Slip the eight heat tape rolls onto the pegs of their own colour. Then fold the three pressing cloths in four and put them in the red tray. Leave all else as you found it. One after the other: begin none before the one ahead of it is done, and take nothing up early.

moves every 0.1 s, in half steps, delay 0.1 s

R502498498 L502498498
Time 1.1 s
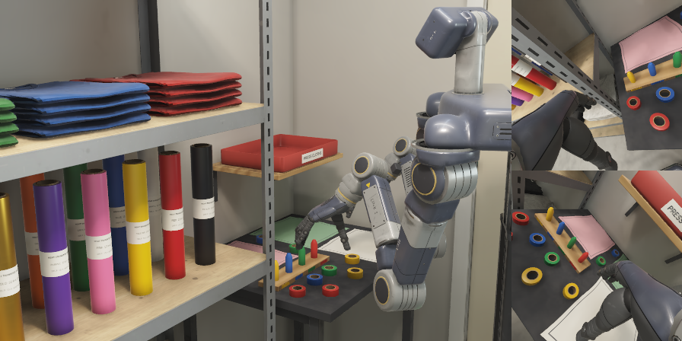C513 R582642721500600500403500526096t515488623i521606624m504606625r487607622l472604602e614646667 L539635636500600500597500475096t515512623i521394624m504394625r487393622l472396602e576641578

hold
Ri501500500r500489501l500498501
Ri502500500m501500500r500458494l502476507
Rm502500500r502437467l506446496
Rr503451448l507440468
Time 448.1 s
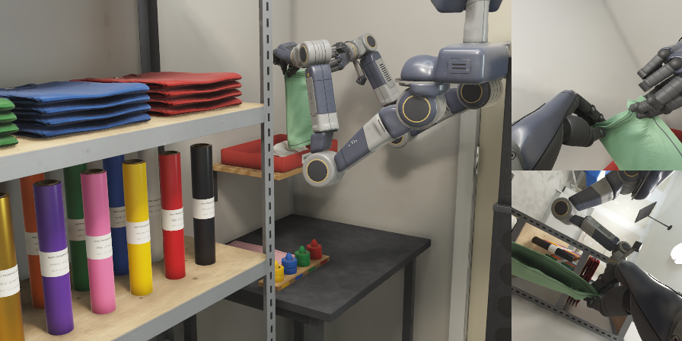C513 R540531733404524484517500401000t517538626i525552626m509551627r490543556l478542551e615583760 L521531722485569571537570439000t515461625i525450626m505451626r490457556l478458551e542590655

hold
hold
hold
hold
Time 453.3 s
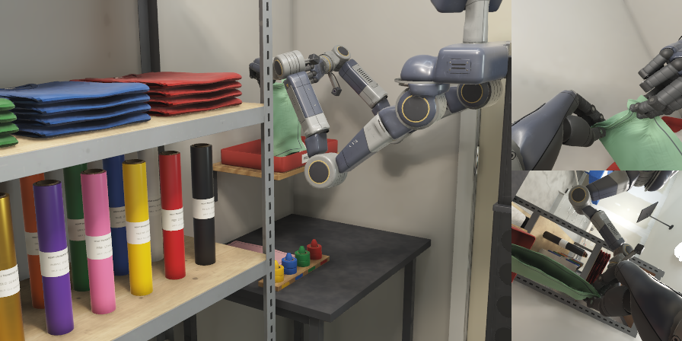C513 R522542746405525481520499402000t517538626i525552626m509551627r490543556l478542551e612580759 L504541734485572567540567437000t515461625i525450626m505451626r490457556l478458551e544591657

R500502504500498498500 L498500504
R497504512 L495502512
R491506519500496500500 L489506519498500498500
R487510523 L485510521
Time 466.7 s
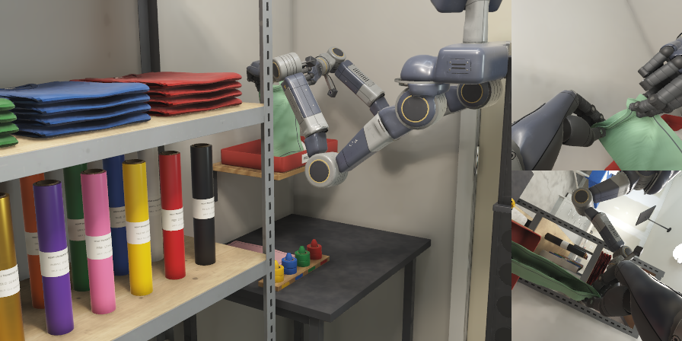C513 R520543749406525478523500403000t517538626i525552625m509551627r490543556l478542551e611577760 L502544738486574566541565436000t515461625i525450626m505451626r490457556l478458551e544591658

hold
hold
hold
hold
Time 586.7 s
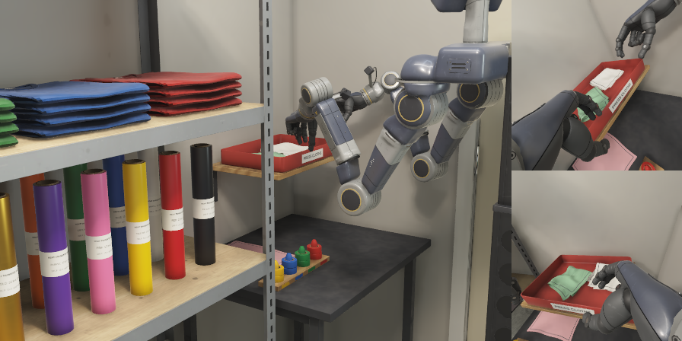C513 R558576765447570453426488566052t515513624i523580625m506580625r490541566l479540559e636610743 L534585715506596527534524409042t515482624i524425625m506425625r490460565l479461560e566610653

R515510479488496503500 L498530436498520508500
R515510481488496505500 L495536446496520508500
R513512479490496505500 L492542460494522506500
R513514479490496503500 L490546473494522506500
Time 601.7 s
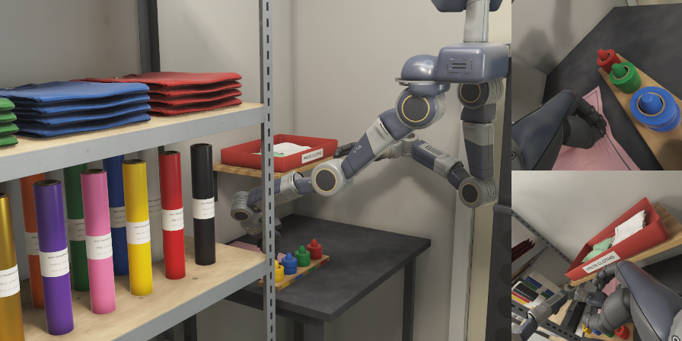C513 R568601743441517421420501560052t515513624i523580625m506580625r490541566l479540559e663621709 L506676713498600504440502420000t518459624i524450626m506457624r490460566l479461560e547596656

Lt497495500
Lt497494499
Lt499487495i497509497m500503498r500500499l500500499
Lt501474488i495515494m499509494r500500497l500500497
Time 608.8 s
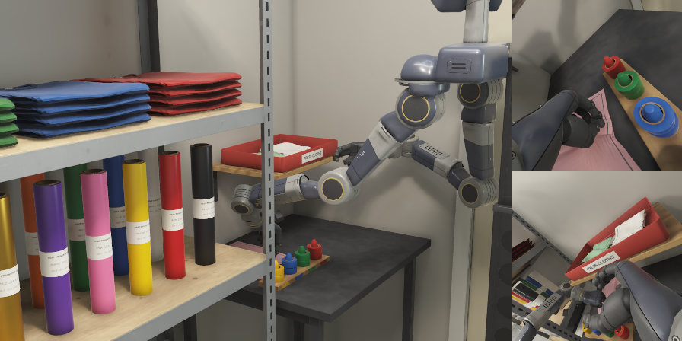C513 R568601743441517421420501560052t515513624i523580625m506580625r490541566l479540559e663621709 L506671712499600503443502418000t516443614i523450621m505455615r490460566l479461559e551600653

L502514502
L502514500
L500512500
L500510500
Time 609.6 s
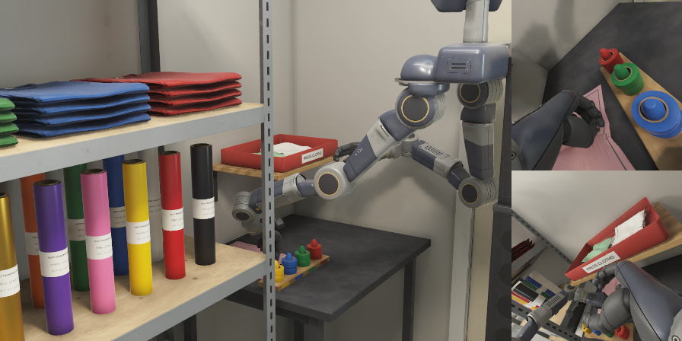C513 R568601743441517421420501560052t515513624i523580625m506580625r490541566l479540559e663621709 L506676713499600503443501418000t516443614i523450620m505455615r490460566l478461559e549597655

hold
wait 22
L502492498
L502486498
L504480498
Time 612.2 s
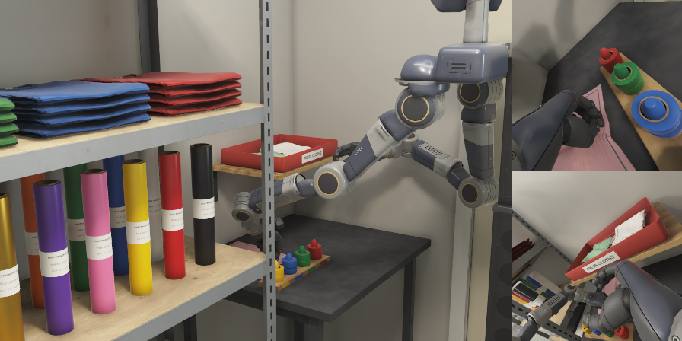C513 R568601743441517421420501560052t515513624i523580625m506580625r490541566l479540559e663621709 L506675713498600503443501418000t516443614i523450620m505455615r490460566l478461559e549598655

L506476498
L504480498
L502486498
hold
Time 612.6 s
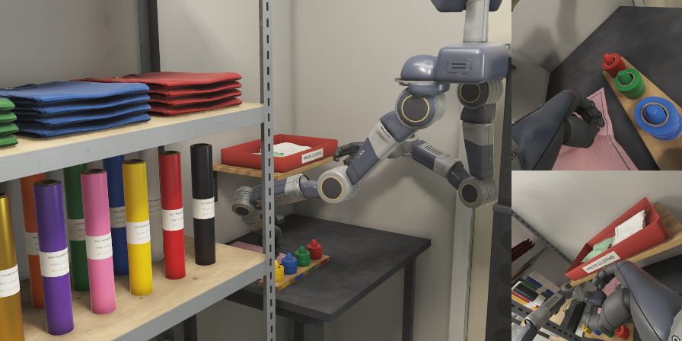C513 R568601743441517421420501560052t515513624i523580625m506580625r490541566l479540559e663621709 L506672713498600503443501418000t516443614i523450620m505455615r490460566l478461559e551600653

hold
hold
Lt500538510i501475505m501469510
Lt499548510i503467505m501462510
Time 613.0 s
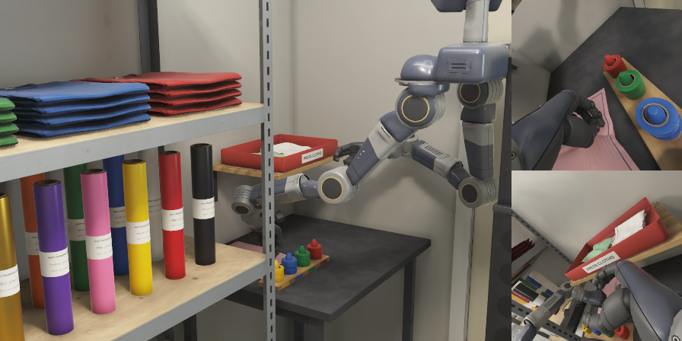C513 R568601743441517421420501560052t515513624i523580625m506580625r490541566l479540559e663621709 L506671713499600503443501418000t516443614i523449620m505454614r490460566l478461559e551600653

Lt499550511i502464506m501455511
Lt497556507i501460503m501459509
Lt501529499i498473498m501472500
Lt501519498m500483500
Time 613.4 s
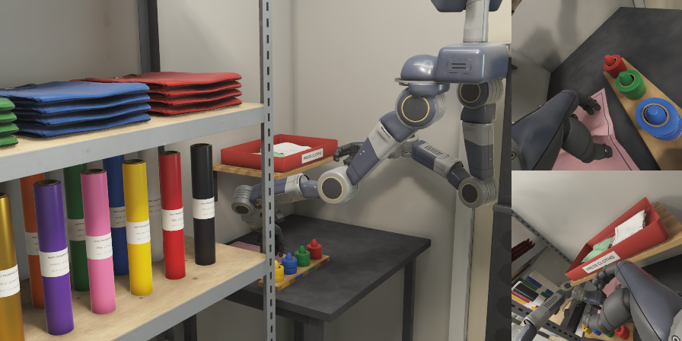C513 R568601743441517421420501560052t515513624i523580625m506580625r490541566l479540559e663621709 L506671713499600503443501418085t514503625i525401626m506403626r490460566l478461559e551600653

Lt501510498
hold
hold
hold
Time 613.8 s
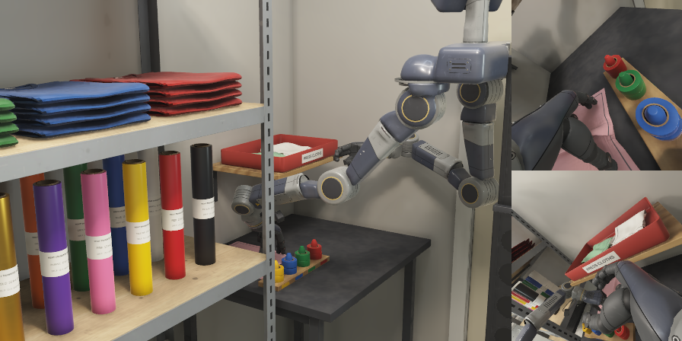C513 R568601743441517421420501560052t515513624i523580625m506580625r490541566l479540559e663621709 L506671713499600503443501418096t515512623i523394624m506394626r490460566l478461559e551600653

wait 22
Lt500495501i500503501m500501500
L500500500t500485502i500514502m500510500
L498504500t500484501i500516501m500511500
L498504502502500502500t500487500i500512500m500511500
L498506502t500490500i500510500m500511500
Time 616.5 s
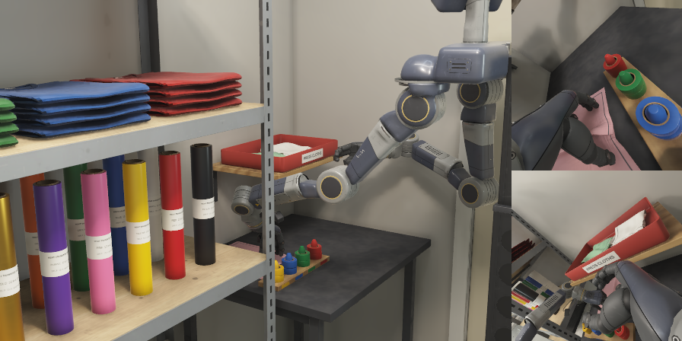C513 R568601743441517421420501560052t515513624i523580625m506580625r490541566l479540559e663621709 L506672713499600503443502418075t515497625i523409626m506404626r490460566l478461559e550599654

L500508500t499486500i500511500m500512500
L502506498t500486500i500511500m500512500
L504506498i500510500m500512500
L502506498t500498500i500505500m500507500
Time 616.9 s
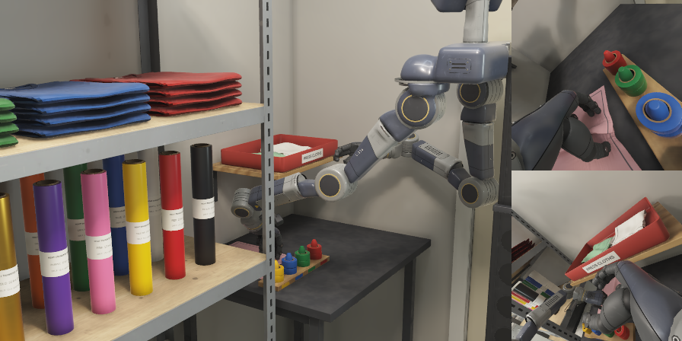C513 R568601743441517421420501560052t515513624i523580625m506580625r490541566l479540559e663621709 L505674713498600504443502418046t515482625i523422626m506419626r490460566l478461559e550599654

L502506500t500499500i500504500m500506500
L502506498t500498499i500503499m500502499
L502504498t501489498i500507499m500506498r500500498l501500498
L502502498t500498500i500502500m500502500r499500500l501500500
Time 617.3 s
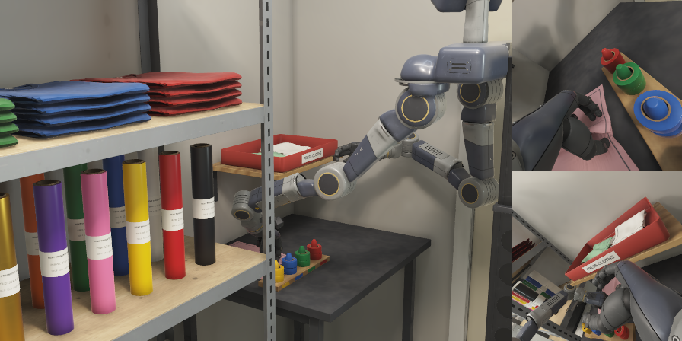C513 R568601743441517421420501560052t515513624i523580625m506580625r490541566l479540559e663621709 L505675713498600504443502418036t515478624i523428625m506426625r490460566l478461559e549597655

L502502498t500503501i500498501m500500501r500500501
Lt499505501r500500501l500500501
Lt499504500i501496500
Lt499504500i501496500
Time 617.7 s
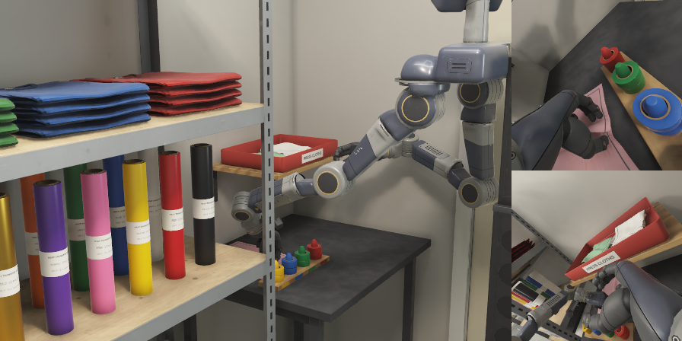C513 R568601743441517421420501560052t515513624i523580625m506580625r490541566l479540559e663621709 L505676713498600504443502418033t515477624i523430625m506427625r490460566l479461559e549597655

Li501496500
hold
L502500500t500503501i500497501
hold
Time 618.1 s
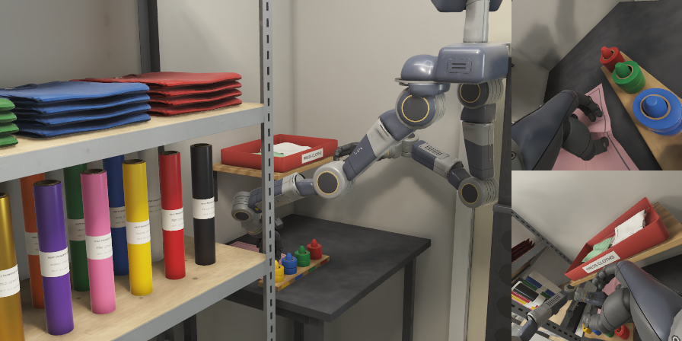C513 R568601743441517421420501560052t515513624i523580625m506580625r490541566l479540559e663621709 L505676713498600504443502418036t515479624i524427625m506427626r490460566l479461559e548597655

Lt500503501
L500502500i500497500
hold
hold
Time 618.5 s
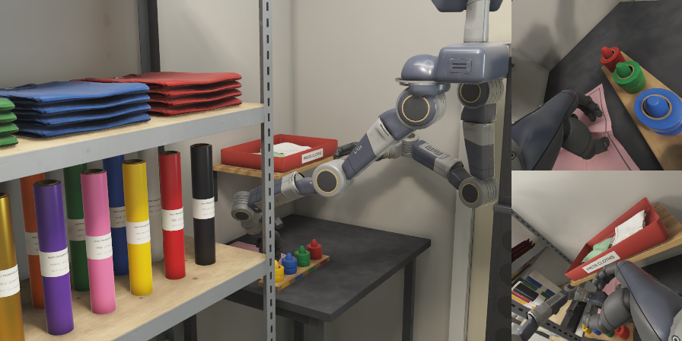C513 R568601743441517421420501560052t515513624i523580625m506580625r490541566l479540559e663621709 L505676714498600504443502418037t516479625i524426626m506427626r490460566l479461559e548596656

Lt498503500i500499500
hold
Lt498497500i500504500m500505500
Lt498489500i500512500m500511500
Li500513500m500508500
Lt498493499i499507499m500506499
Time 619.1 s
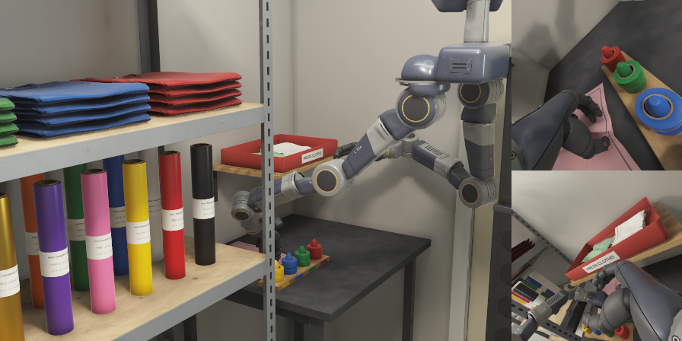C513 R568601743441517421420501560052t515513624i523580625m506580625r490541566l479540559e663621709 L505676714498600503444502417028t516475625i524430626m506435626r490460566l479461559e548596656

Lm500501499
Lt501488496i498510497m500507497r500500499l500500499
Lt503476491i498516495m500512495r500500497l500500497
Lt504469486i497520493m499515493l501500497
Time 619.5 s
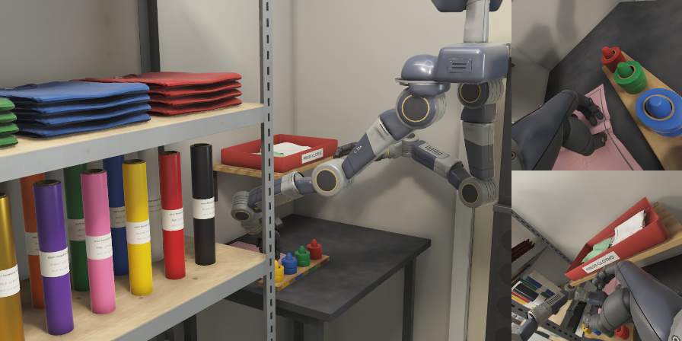C513 R568601743441517421420501560052t515513624i523580625m506580625r490541566l479540559e663621709 L505676714498600504443502418010t515464622i523437625m506441624r490460565l479461559e548596656

Lt503478490i498513496m499511495r500500497
Lt503484493i499508498m500509497r500500497l501499498
Lt502486494l500500498
Lt502490496i500506498m500507497r500500497l500500498
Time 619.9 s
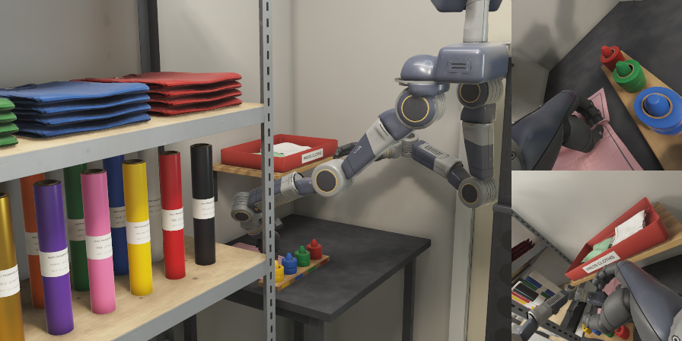C513 R568601743441517421420501560052t515513624i523580625m506580625r490541566l479540559e663621709 L505676714498600504443502418000t516457621i523443624m506443623r490460561l479460555e548596656

Lt501495499i500504499m500505499l500500498
Lt500498500i500502500m500504499r500499497l500499498
Lt500499500m500503499l500499498
Lt500498500m500504499r500499498
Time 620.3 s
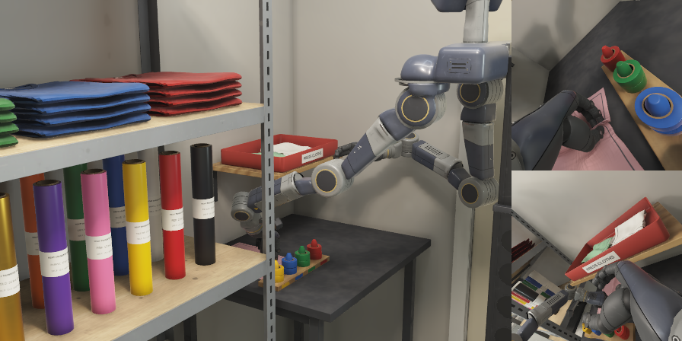C513 R568601743441517421420501560052t515513624i523580625m506580625r490541566l479540559e663621709 L505676714498600504443502418000t516459622i523444624m506444624r490459558l479459552e548596656

Lt500500501i500501500m500502500r500499499l500499499
Lr499498500l500499500
Lt500491497i499505499m499506498l500500501
Lt501483493i498509497m499510496
Lr500500499l500500499
Lt502483493i499509497
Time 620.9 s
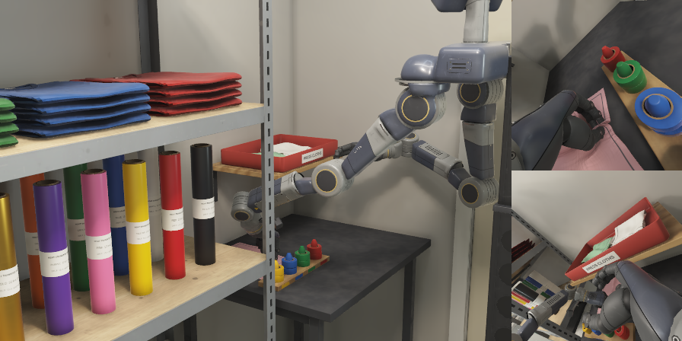C513 R568601743441517421420501560052t515513624i523580625m506580625r490541566l479540559e663621709 L505676714498600504443502418000t516459623i523445624m506445625r490458557l478459552e548596656

Lr500499499
Lm499510495r500499499
Lt502482492i498509496
hold
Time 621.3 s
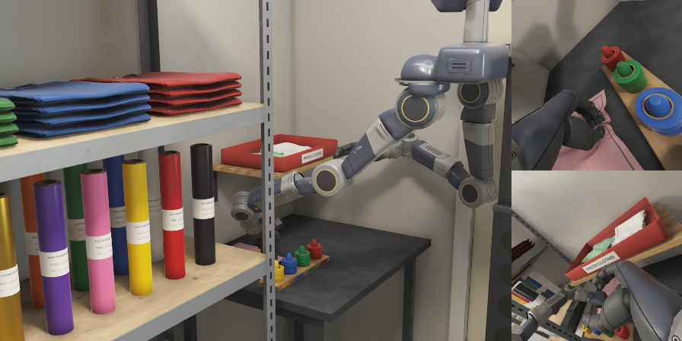C513 R568601743441517421420501560052t515513624i523580625m506580625r490541566l479540559e663621709 L505676714498600504443502418000t516459623i523445625m505446624r490457556l478459551e548596656

hold
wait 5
L502498496
L502488492500498500500
L501474488
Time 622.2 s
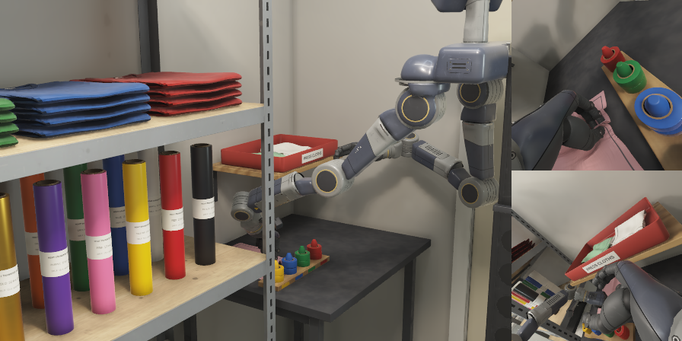C513 R568601743441517421420501560052t515513624i523580625m506580625r490541566l479540559e663621709 L505675713498600504444502417000t516459623i523445624m505446624r490457556l478459551e549597655

L501456482500496500500
L503446476500496500500
L506442474500492500500
L506444472500488500500
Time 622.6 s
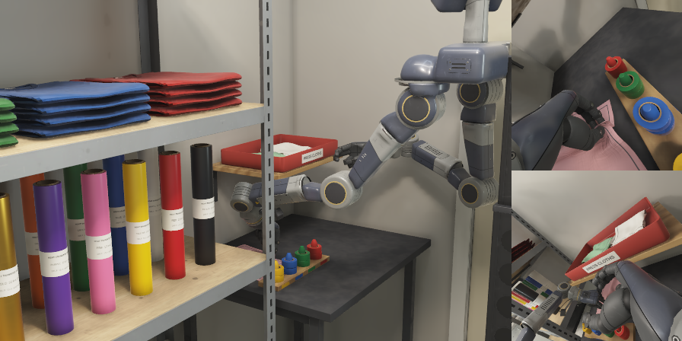C513 R568601743441517421420501560052t515513624i523580625m506580625r490541566l479540559e663621709 L505665708498600504447502415000t516459623i523445624m505447624r490457556l478459551e555605649

L506446472500486500500
L506448472500486500500
L506448470500486500500
L508446467500484498500
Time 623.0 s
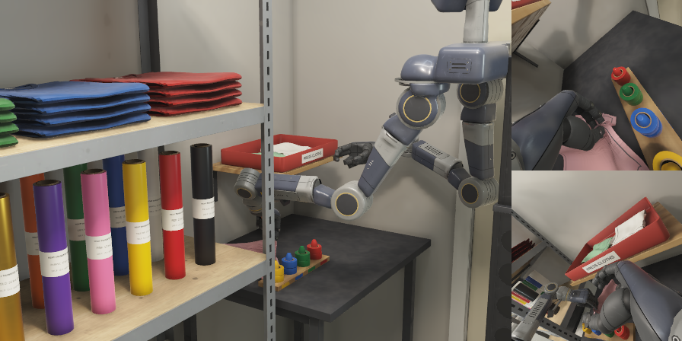C513 R568601743441517421420501560052t515513624i523580625m506580625r490541566l479540559e663621709 L506653702497600504457502410000t516459623i523445624m505447624r490457556l478459551e560610644

L508448469500482500500
L511454475502480500500
L511458479502480500500
L509460481502480500500
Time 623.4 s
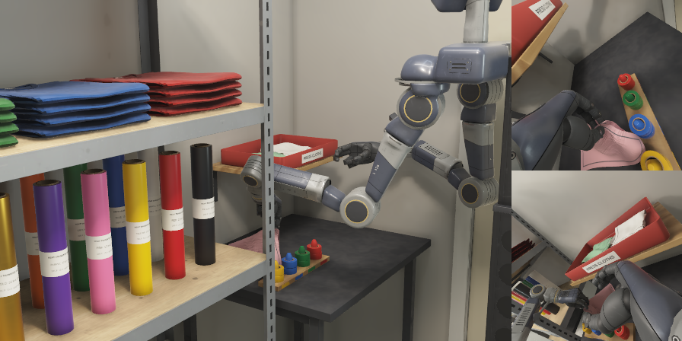C513 R568601743441517421420501560052t515513624i523580625m506580625r490541566l479540559e663621709 L508643697496600504470503405000t516459623i523445624m505447624r490457556l478459551e565613641

L509462481502480502500
L509464479504480502500
L511464481504480502500
L511464485504480500500
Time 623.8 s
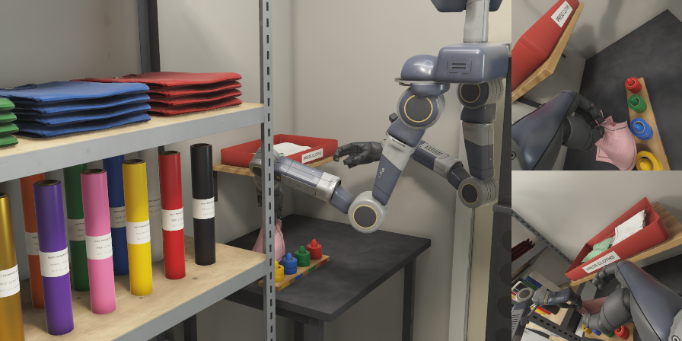C513 R568601743441517421420501560052t515513624i523580625m506580625r490541566l479540559e663621709 L509635693494600506485505401000t515459623i523445624m505447624r490457556l478459551e570615639

L511462487504480500500t502483493
L511456487504480500500
L509454489504480500500
L508454494506480500500
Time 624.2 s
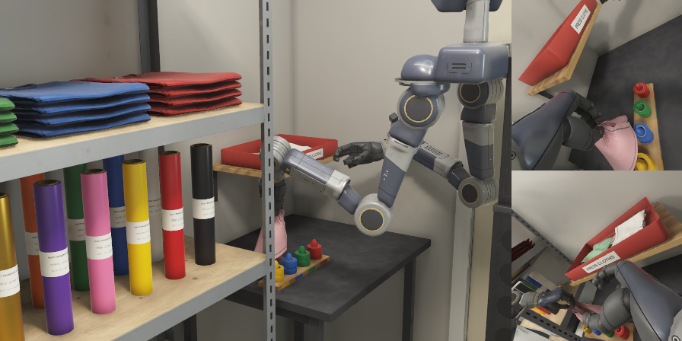C513 R568601743441517421420501560052t515513624i523580625m506580625r490541566l479540559e663621709 L511626690493599508501508400000t515459623i523445624m505447624r490457556l478459551e573616639

L508454494506480498500
L508454494506480498500
L506452496506480498500
L506452498506482498500
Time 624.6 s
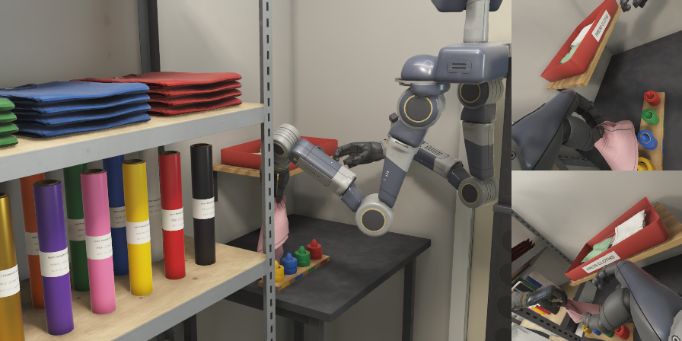C513 R568601743441517421420501560052t515513624i523580625m506580625r490541566l479540559e663621709 L512616689493599512516513402000t515458623i523445624m505447624r490457556l478459551e573616639

L508450498506482498500
L508450498506482496500
L508450498508482494500
L508448500509484491500
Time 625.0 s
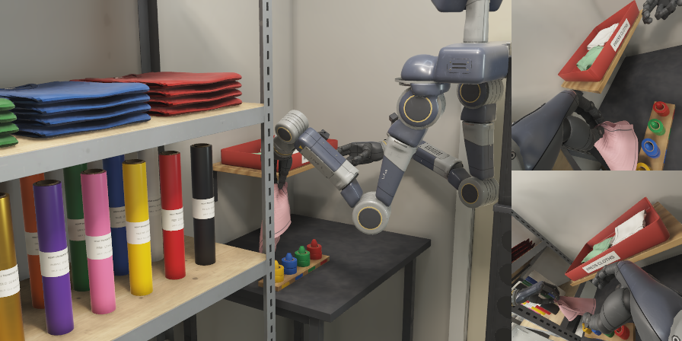C513 R568601743441517421420501560052t515513624i523580625m506580625r490541566l479540559e663621709 L513605689495599516530517406000t515458623i523445624m505447624r490457556l478459551e570615641

L512448501509484489500
L512448503507484490500
L510452505507486492500
L506458506505488492500
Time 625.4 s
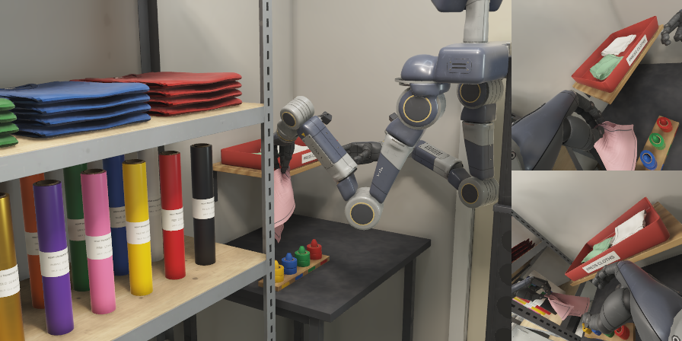C513 R568601743441517421420501560052t515513624i523580625m506580625r490541566l479540559e663621709 L516594690500598522542520411000t515458623i523445624m505447624r490457556l478459551e565612644

L506468504506492494500
L506478502504494496500
L504488500502496498500
L502494500
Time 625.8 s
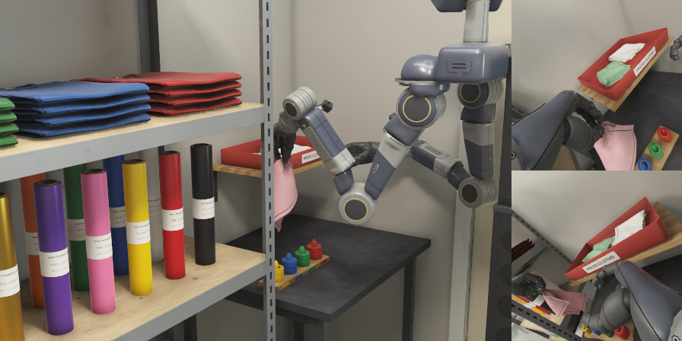C513 R568601743441517421420501560052t515513624i523580625m506580625r490541566l479540559e663621709 L516589691502597524547521414000t515458623i523445624m505447624r490457556l478459551e563611646

hold
hold
hold
hold
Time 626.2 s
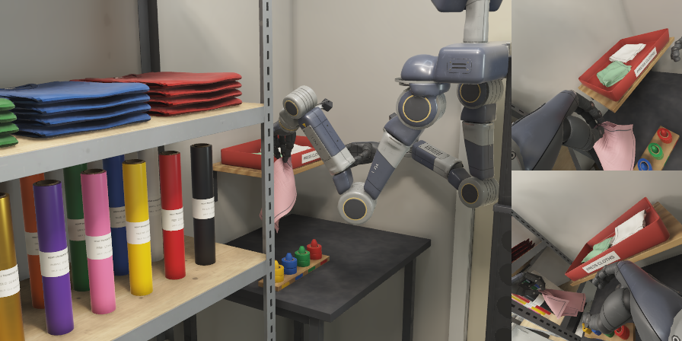C513 R568601743441517421420501560052t515513624i523580625m506580625r490541566l479540559e663621709 L516589691502597524547521414000t515458623i523445624m505447624r490457556l478459551e563611646

hold
L508494502502498496500
L514486503505496492500
L520480505507494488500
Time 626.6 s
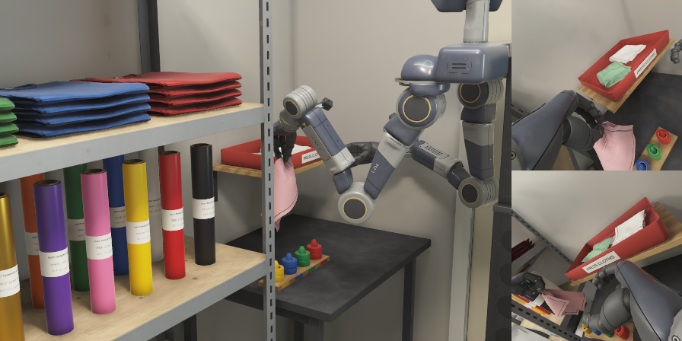C513 R568601743441517421420501560052t515513624i523580625m506580625r490541566l479540559e663621709 L518588692505596526549520415000t515458623i523445624m505447624r490457556l478459551e562610646

L522476507509492483500
L524472507511492481500
L524472507511492481500e488492503
L524472505509492481500e486494493
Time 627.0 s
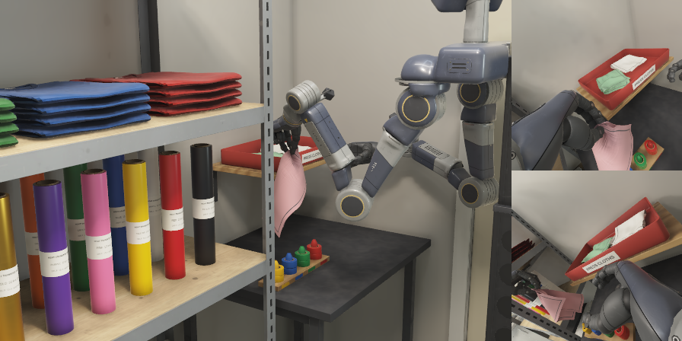C513 R568601743441517421420501560052t515513624i523580625m506580625r490541566l479540559e663621709 L523583693516593533557519420000t515458623i523445624m505447624r490457556l478459551e561609648

L522474505509492481500e485494489
L520478507511492481500e489498487
L520484507511492479500e495502484
L523490509511492479500e503506484
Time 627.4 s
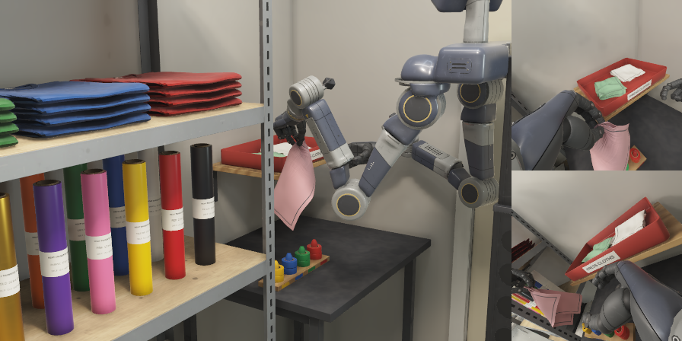C513 R568601743441517421420501560052t515513624i523580625m506580625r490541566l479540559e663621709 L528578695527587541564516425000t515458623i523445624m505447624r490457556l478459551e558608646

L523496511511492481500e511510481
L525500513511494481500e515514481
L523500513513494481500e519514489
L523502513513494481500
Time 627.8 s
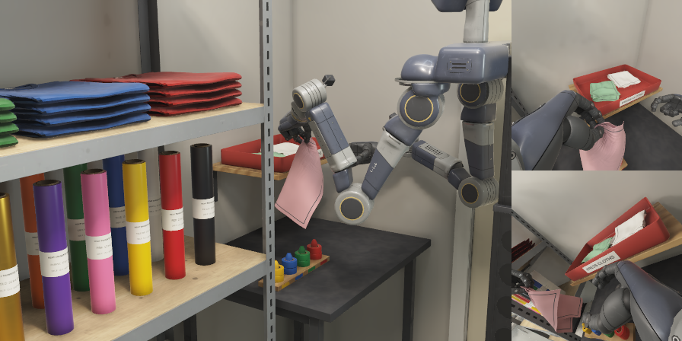C513 R568601743441517421420501560052t515513624i523580625m506580625r490541566l479540559e663621709 L533577698536579550570512430000t515458623i523445624m505447624r490457556l478459551e561611642

L523502513511494481500
L523502511511494483500
L525502511511494483500
L525504516513494481500
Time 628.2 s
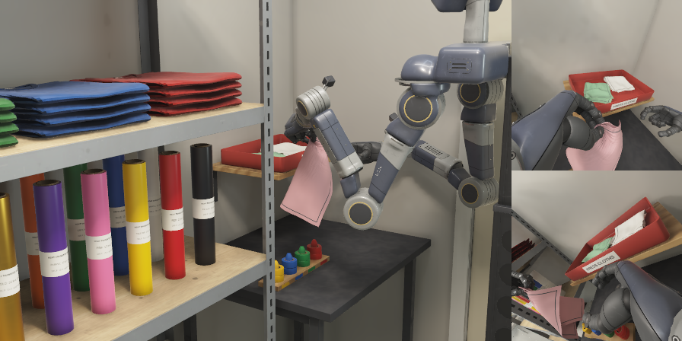C513 R568601743441517421420501560052t515513624i523580625m506580625r490541566l479540559e663621709 L538578701544569558575508434000t515458623i523445624m505447624r490457556l478459551e567614642

L525506522513494481500
L526506526513494483500
L526506528513494483500
L524508529513496483500
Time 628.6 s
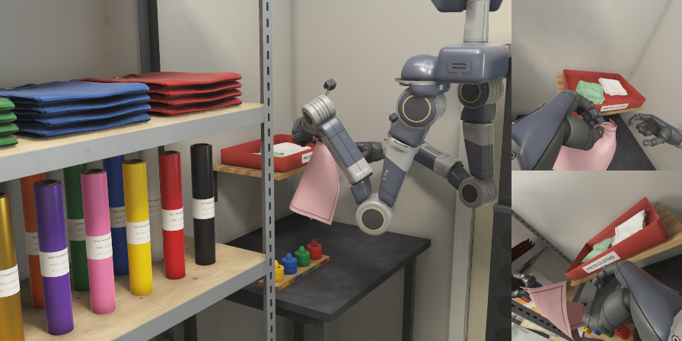C513 R568601743441517421420501560052t515513624i523580625m506580625r490541566l479540559e663621709 L543579707550557566578503438000t515458623i523445624m505447624r490457556l478459551e576617640

L520508527511496487500
L517506521509498489500
L515502513505498492500
L508500505504498496500
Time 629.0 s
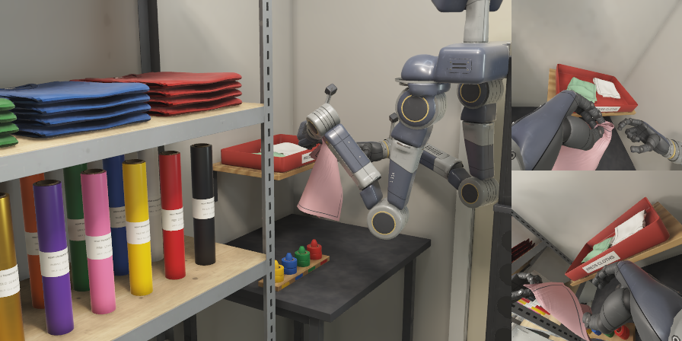C513 R568601743441517421420501560052t515513624i523580625m506580625r490541566l479540559e663621709 L547580712553548570580500439000t515458623i523445624m505447624r490457556l478459551e582619638

hold
hold
hold
hold
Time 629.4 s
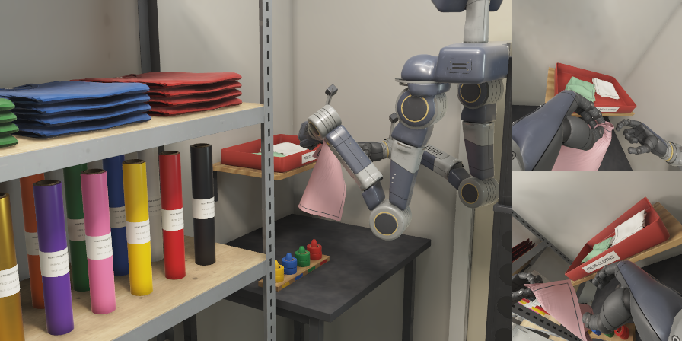C513 R568601743441517421420501560052t515513624i523580625m506580625r490541566l479540559e663621709 L547580713553547571580500440000t515458623i523445624m505447624r490457556l478459551e582619638

hold
hold
hold
hold
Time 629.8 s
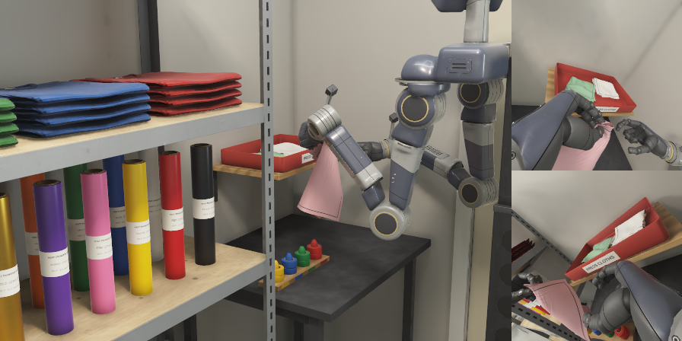C513 R568601743441517421420501560052t515513624i523580625m506580625r490541566l479540559e663621709 L547580713553547571580500440000t515458623i523445624m505447624r490457556l478459551e582619638

hold
hold
hold
hold
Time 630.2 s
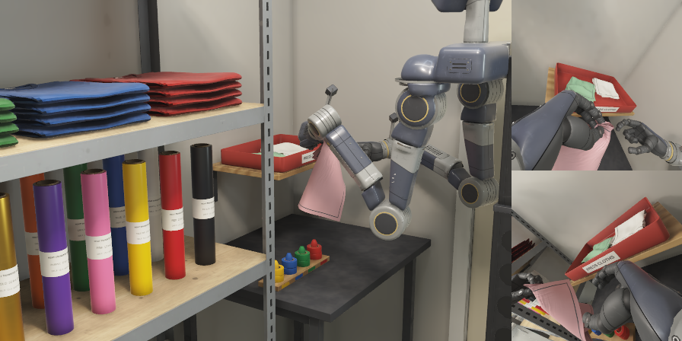C513 R568601743441517421420501560052t515513624i523580625m506580625r490541566l479540559e663621709 L547580713553547571580500440000t515458623i523445624m505447624r490457556l478459551e582619638

hold
hold
hold
hold
